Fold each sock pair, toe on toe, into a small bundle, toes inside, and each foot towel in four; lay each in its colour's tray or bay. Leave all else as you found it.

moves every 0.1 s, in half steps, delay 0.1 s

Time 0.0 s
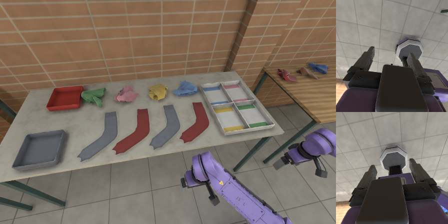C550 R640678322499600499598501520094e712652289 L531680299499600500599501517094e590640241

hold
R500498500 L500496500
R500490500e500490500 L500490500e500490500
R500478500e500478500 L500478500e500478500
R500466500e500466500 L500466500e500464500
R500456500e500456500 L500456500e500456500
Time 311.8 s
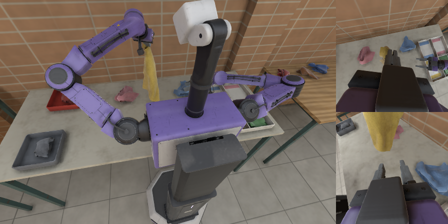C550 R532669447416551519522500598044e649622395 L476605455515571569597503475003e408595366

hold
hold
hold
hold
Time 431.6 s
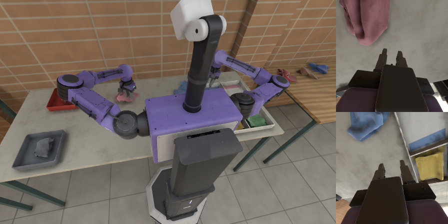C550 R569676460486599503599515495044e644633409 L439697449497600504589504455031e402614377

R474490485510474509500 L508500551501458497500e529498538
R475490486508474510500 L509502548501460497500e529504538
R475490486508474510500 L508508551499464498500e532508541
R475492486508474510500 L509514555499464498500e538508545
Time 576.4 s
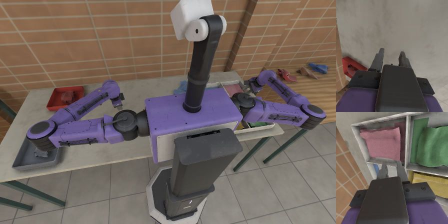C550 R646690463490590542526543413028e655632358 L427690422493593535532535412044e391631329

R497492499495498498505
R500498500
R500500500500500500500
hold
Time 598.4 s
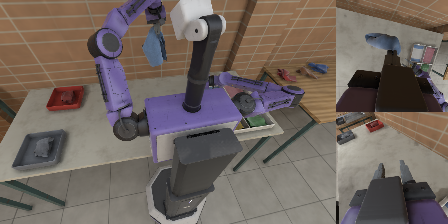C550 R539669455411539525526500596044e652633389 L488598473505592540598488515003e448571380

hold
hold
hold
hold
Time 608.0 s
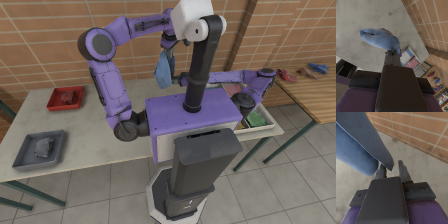C550 R509670465419542541545500589036e632631422 L505617449501593537567472569003e446565368

R493504505
R497502503500502500500
R500500500
hold
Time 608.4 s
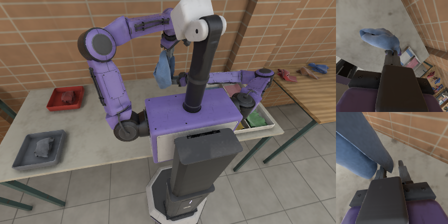C550 R508671466419542542546500589036e632632423 L505617449501593536567472569003e446565368

hold
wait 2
R497502499500500500494
R495502498500500500486
hold
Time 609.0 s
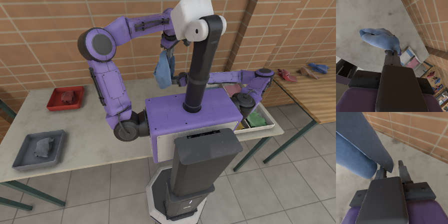C550 R508671466420542542546500589022e631632423 L505617449501593536567472569003e446565368

hold
hold
R500500500500500500493
hold
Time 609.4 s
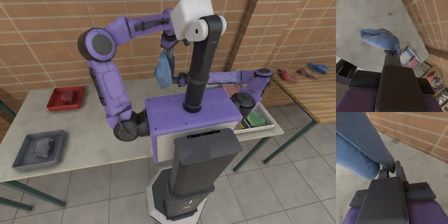C550 R507671466420542542546500589015e631632423 L505617449501593536567472569003e446565368

R500500500500500500492
R500500500500500500492
hold
hold
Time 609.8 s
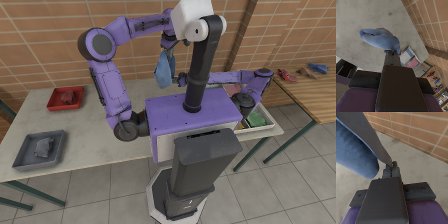C550 R507671466420542542546500589007e631632423 L505617449501593536567472569003e446565368

hold
hold
hold
hold
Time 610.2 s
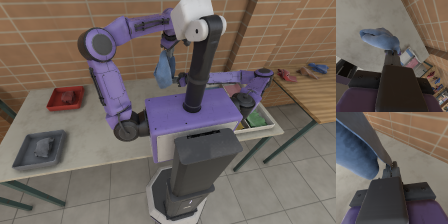C550 R507671466420542542546500589006e631632423 L505617449501593536567472569003e446565368

hold
hold
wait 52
R508488499498498496500 L495502498500504500500
R517478499499496492500 L490502496500506500500
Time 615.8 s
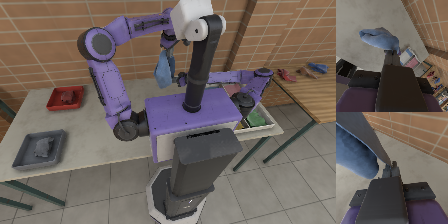C550 R508671466420542542546500589007e631632423 L505617449502593536568472568003e446565368

R525470498498494490500 L484504493499510498500
R527466498498492490500 L480504493499510498500
R532464498495492489500 L478504494500510500500
R534460499495492489500 L477504497500510500500
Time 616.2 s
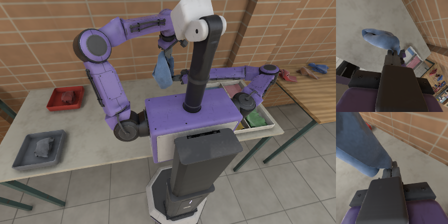C550 R512666465420547538543499590007e633625421 L502618448504593536571472565003e442566367

R536458498495492489500 L477506497500510500500
R533456497497492488500 L477508497500510500500
R531456496497492488500 L477508497500510500500
R528456495495492489500 L476508495500510500500e466514501
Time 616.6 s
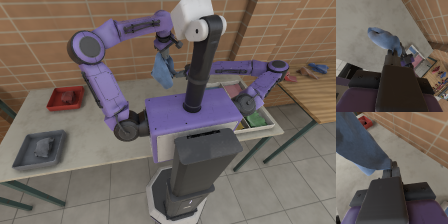C550 R518659465422553534539498592007e637616416 L498619447506593536575472560003e438567366

R529454497495492489500 L479506496499512498500e466516501
R527454498495492489500 L481506495499512498500e470514500
R524452496497492488500 L485504495500512500500e478512498
R519448494497492488500 L488504496500510500500
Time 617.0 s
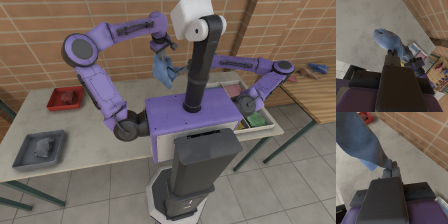C550 R523650465425560528534498594007e640613411 L494620447510593535579471554003e431570366

R514446492496492484500 L490504497500512500500
R512444493497490482500 L491504499502514499500
R510444492496488480500 L494504500504516498500
R507440491498488479500 L494506500504516500500
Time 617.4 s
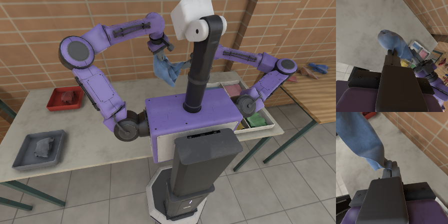C550 R526641463429566524529496596007e639611410 L493621446512593535583471548003e428571366

R506436489498488479500 L493506499503516501500
R506432489498488479500 L493508499503516501500
R505432487498488479500 L493508499502516499500
R505432487498488479500 L494506500504514498500
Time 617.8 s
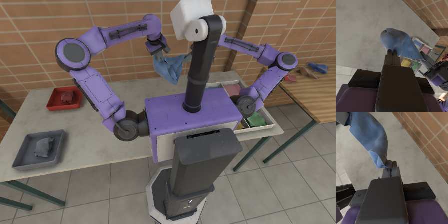C550 R527629461437576517520494598007e634602411 L492622446516592535587470539003e424574366

R505432487498488479500 L494506500504514498500
R508432488498488479500 L494506500504516500500
R511432489498488479500 L494506500503516501500
R510432492498488479500 L494506502503516501500
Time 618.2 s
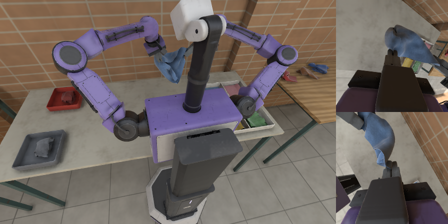C550 R528617459446583512512493599007e629594411 L491623446519591536590469530003e421576366

R507434491498488479500 L496506502502516499500
R503436490498490479500 L496506502502516499500
R499442492498490479500 L496506500504516498500e482518508
R500450494498488479500 L496504500504516500500
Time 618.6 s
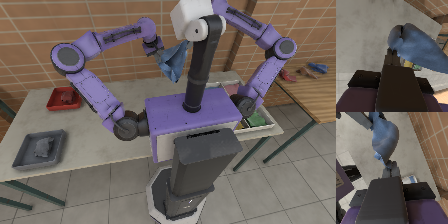C550 R529607458455589508506493600007e623587411 L490624447522591535593469522003e419578367

R500458496498488479500 L496504500504516500500
R503466497497490482500 L498504501503514501500
R503478497497494486500 L500504500502510499500
R501490497500496494500
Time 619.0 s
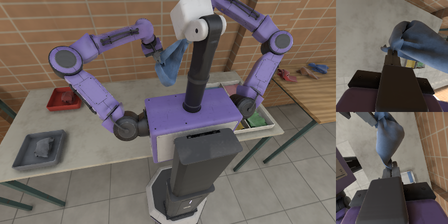C550 R529600457466594504498495600007e615581411 L489625447525590535594469513003e417581368

Re495502504 L500500500500502500500
hold
R503500501500500500500
R501500502
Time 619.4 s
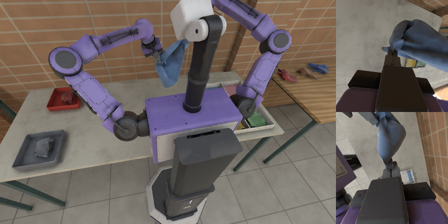C550 R529599457467594504497495600007e613580411 L489625447526590534594468511003e416582368

hold
hold
L500500500500500500515
L502500499500500500512
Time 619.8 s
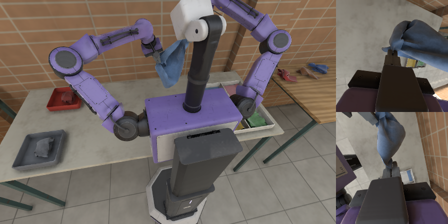C550 R529599457467594504497495600007e613580412 L489625447526590534594468511003e416581368

hold
hold
L500500500500500500514
hold
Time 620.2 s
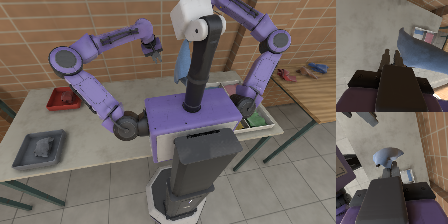C550 R529599457467594504497495600007e613580412 L489625447526590534594468511015e416581368

hold
hold
L500500500500500500515
hold
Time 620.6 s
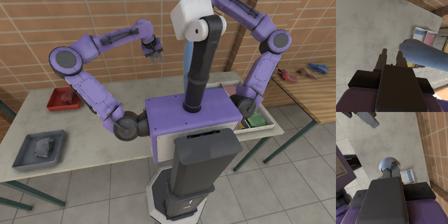C550 R529599457467594504497495600007e613580412 L489625447526590534594468511043e416581368

L499500498500502500500
L493500499504510498500
L487500499508522499500
L473502498510530498500
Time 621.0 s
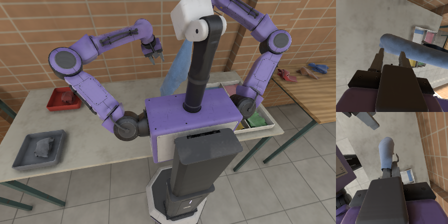C550 R529599457467594504497495600007e613580412 L489625447528589534595468506044e414583368

L462506498510534498500
L452510498512534497500
L449514497512536497500e451558486
L449514497512536497500
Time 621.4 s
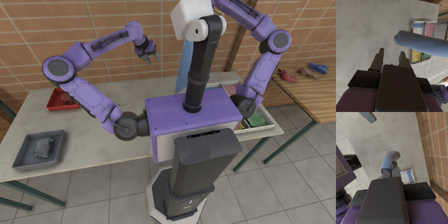C550 R529599457467594504497495600007e613580412 L482626447536587534593467486044e409589366

L454514497510534498500
L462514498510534498500
L472516501512534497500
L482520503515532494500
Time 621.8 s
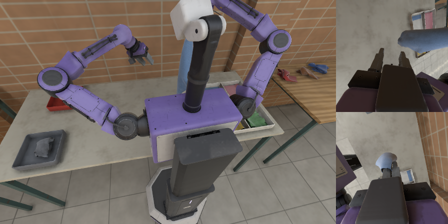C550 R529599457467594504497495600007e613580412 L475629446544584531588467465044e402598363

L489524505518530491500
L493530503521530489500
L492536501523530488500
L492546501523530486500
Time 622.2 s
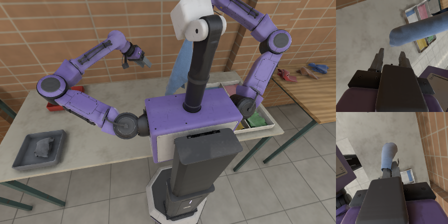C550 R529599457467594504497495600007e613580412 L473633447554578531577468445044e398605361

L493552499523530486500
L492558501523530486500
L492564501523530486500
L493568505523530486500
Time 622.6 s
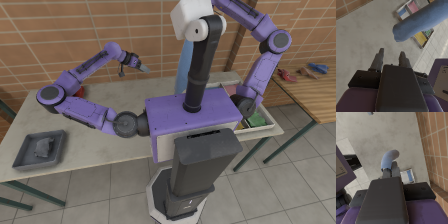C550 R529599457467594504497495600007e613580412 L471644447567568530561472426044e394616358

L494568507523530486500
L496566506523530486500
L497564503523530486500e497546508
L498562501523530486500
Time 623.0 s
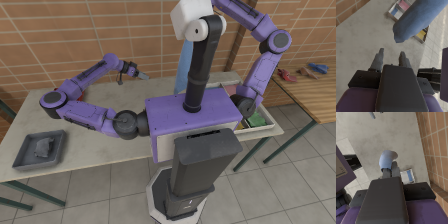C550 R529599457467594504497495600007e613580412 L471656448578558525544479413044e393623358

L500560500523530486500
L500554500523530486500
L501548502523530486500
L501542502523530486500
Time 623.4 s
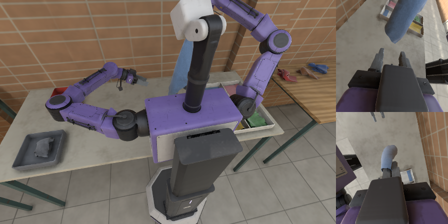C550 R529599457467594504497495600007e613580412 L471665448585550518528487405044e393628360

L501534502523528486500
L498526501523528486500
L498518501521528487500
L500510500516520491500
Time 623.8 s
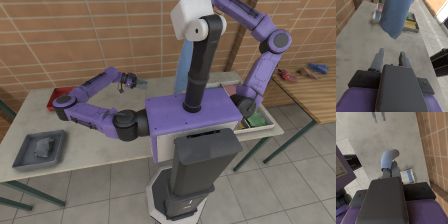C550 R529599457467594504497495600007e613580412 L471670449591540508510499400044e394633365

L500504500508512494500
hold
hold
hold
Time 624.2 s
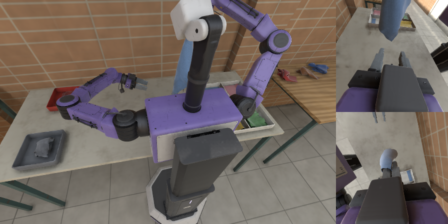C550 R529599457467594504497495600007e613580412 L471671449593537503502504400044e396635368

hold
hold
hold
hold
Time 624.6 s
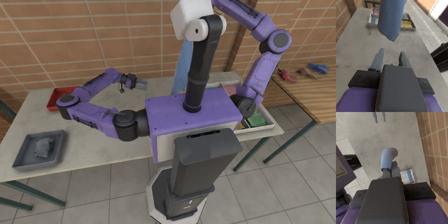C550 R529599457467594504497495600007e613580412 L471671449593537503502504400044e396635368

hold
hold
hold
hold
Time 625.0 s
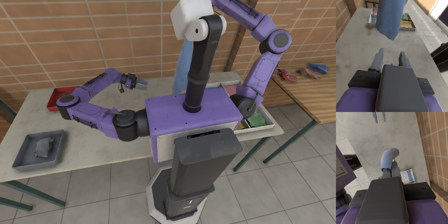C550 R529599457467594504497495600007e613580412 L471671449593537503502504400044e396635368

hold
hold
hold
hold
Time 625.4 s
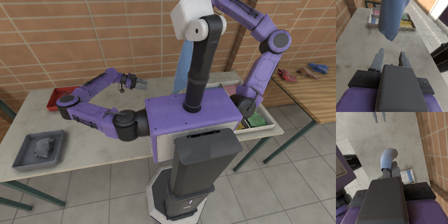C550 R529599457467594504497495600007e613580412 L471671449593537503502504400044e396635368

hold
hold
hold
hold
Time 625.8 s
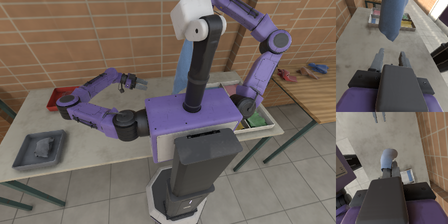C550 R529599457467594504497495600007e613580412 L471671449593537503502504400044e396635368

hold
hold
hold
hold
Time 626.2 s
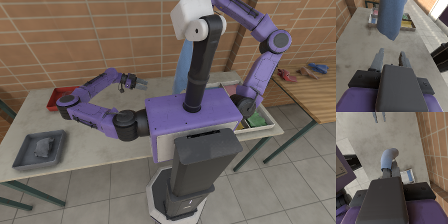C550 R529599457467594504497495600007e613580412 L471671449593537503502504400044e396635368

hold
R500498500496512500500 L504500498
R499498498490524502500 L505500496
R497496499486534503500 L507500497
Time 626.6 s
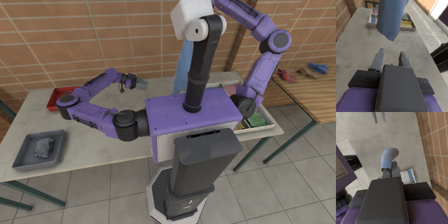C550 R529599457467594504501496600007e613580411 L471671449593537503502504400044e396635368

R497496497486536503500 L507500497
R497494497486536502500 L508502499499500498500
R499494498486536502500 L508502499499500498503
R497492499486536503500 L509502501
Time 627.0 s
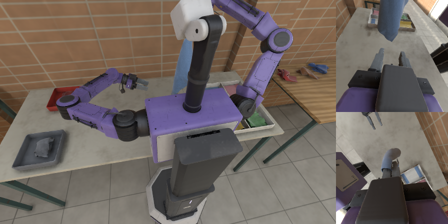C550 R529598457467594503522505597007e612578410 L472671448593536503502503400044e396635368

R497492499488536503500e496492491 L511500500501500497496
R497492497488536503500e494492492 L513500499
R497492497486536503500e494492492 L512500497
R497492497486536503500e494490490 L510502498
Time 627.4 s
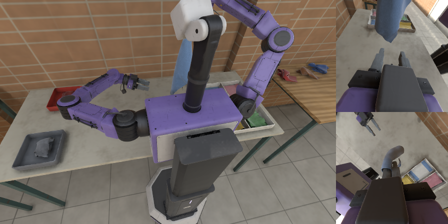C550 R528597457466594503543513590007e611576408 L474671448593535503502504400043e396636368

R497492499486536503500 L511504500499500498500
R495492498486536502500 L513504499
R496492500486536502500 L513502501499500498503
R494492500486536503500 L511500500
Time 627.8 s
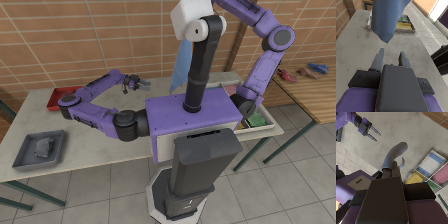C550 R528596457465594502561521576007e610574406 L476672448594535503502503400044e396636369

R496490500486536503500 L511500500501500497496
R497492499486536503500 L511500500
R497492499488536503500e496496495 L511500500
R497494497488536503500e499498498 L509500501
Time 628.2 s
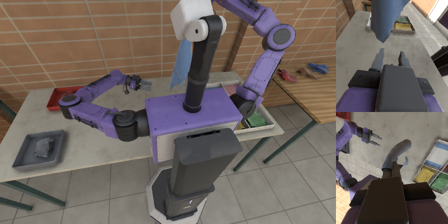C550 R527594457464593502576528559007e608571403 L478672448594533503502504400042e396637370

R497494497486536503500e499502503 L509502501499500498500
R497494499486536502500e500502504 L509500501
R497494499486536502500 L506500500499500498503
R497496499486536503500 L506500500
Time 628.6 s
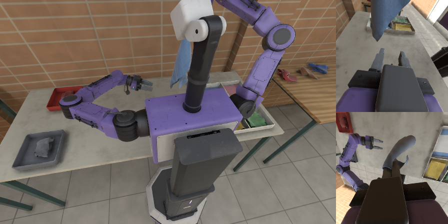C550 R527593456463593503586533539007e608571403 L479672448594533503502503400042e397637370

R497496499486536503500e499498498 L506500498501500497495
R497496499486536503500e502504504 L506500498
R500498500486536503500
R500498500486536503500 L504500500
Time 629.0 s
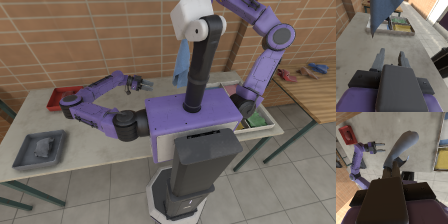C550 R526593456462592503592537516007e607571403 L480672448595532503502504400040e397637370

R502498499488534503500e501498497 L503500501499500498500
R499498498492524501500
hold
R500500500
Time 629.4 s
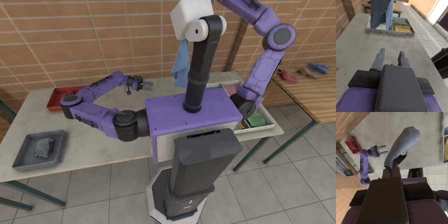C550 R526592456462592505592539496007e607571403 L481672448595531503502504400040e397638371

hold
hold
L502500499
hold
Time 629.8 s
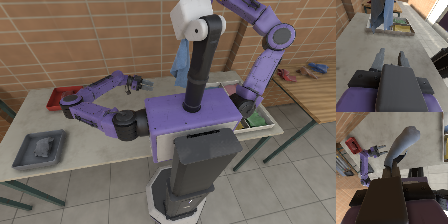C550 R526592456462592505592539496007e607571403 L481672448595531503502503400040e397638371

hold
hold
hold
hold
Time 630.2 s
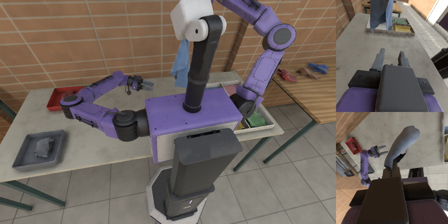C550 R526592456462592505592539496007e608571403 L481672448595531503502503400040e397638371

hold
hold
hold
hold
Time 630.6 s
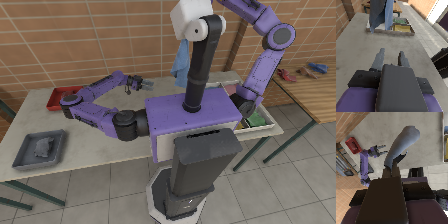C550 R526592456462592505592539496007e608571403 L481672448595531503502503400040e397638371

hold
hold
hold
hold
